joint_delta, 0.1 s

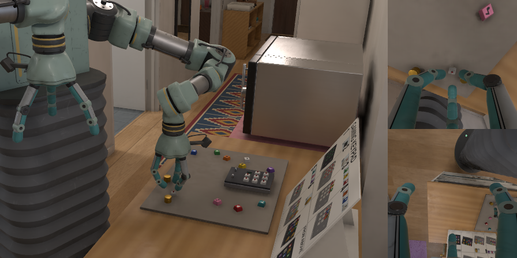R joints 109 39 -89 130 -106 111 146, 353 -145 319, 0 0 -100, 0 100 0, 142, tips 0 -82 147, 71 41 147, -71 41 147. L joints 62 48 -88 127 -150 104 40, 355 202 51, 0 0 -100, 99 -13 0, 29, tips 0 22 146, 19 -11 147, -19 -11 147. Torso joints 502. Base. Camera 1136 -648 690, -59 71 -38, 76 65 4

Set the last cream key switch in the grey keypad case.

L494499499494497493499499t500499500i500500500m500500500 B500500500
